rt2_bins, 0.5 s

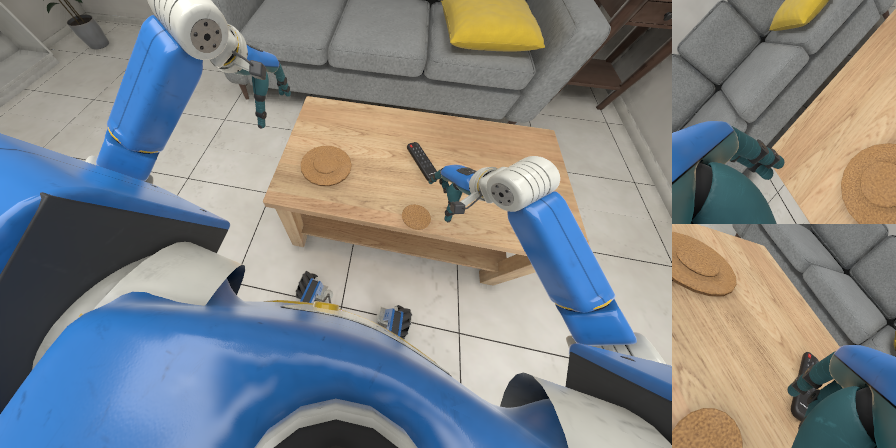R 506 -123 123, 0 -1 -100, 87 49 -1, 72, tips 15 -12 123, 16 105 124, 6 44 74. L 501 316 282, 0 0 -100, -100 0 0, 96, tips 15 12 123, 21 -106 124, 4 -106 125. Camera 111 22 619, 42 15 -90, 34 -94 0

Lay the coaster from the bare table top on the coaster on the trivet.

0 137 132 85 129 127 203 64 128 128 128 128 128 128 128 128 128 128 128 128 128 128 128 0 128 128 128 128 128 128 128 128 128
